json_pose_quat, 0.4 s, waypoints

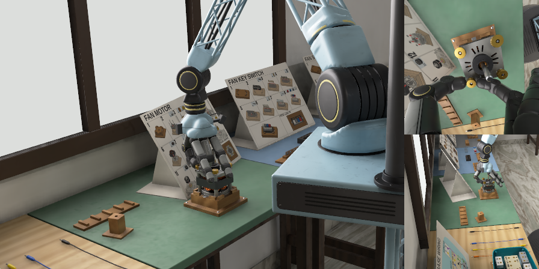R 567 -246 919, 0 0 -100, -81 59 0, 18, tips 0 -22 158, 30 124 157, 0 19 160, -30 125 157. Base. Camera -184 1257 1524, 42 -86 -29, -90 -42 -6
{"arm": {"position": [0.567, -0.246, 0.919], "rotation": [0.000, -0.453, 0.891, 0.000], "gripper": 0.018, "thumb": [0.000, -0.022, 0.158], "index": [0.030, 0.124, 0.157], "middle": [0.000, 0.019, 0.160], "ring": [-0.030, 0.125, 0.157]}, "base": [0.000, 0.000, 0.000]}

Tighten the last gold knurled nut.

{"arm": {"position": [0.566, -0.245, 0.919], "rotation": [0.001, -0.167, 0.986, 0.000], "gripper": 0.001, "thumb": [0.000, -0.020, 0.156], "index": [0.030, 0.119, 0.162], "middle": [0.000, 0.012, 0.157], "ring": [-0.030, 0.119, 0.161]}}
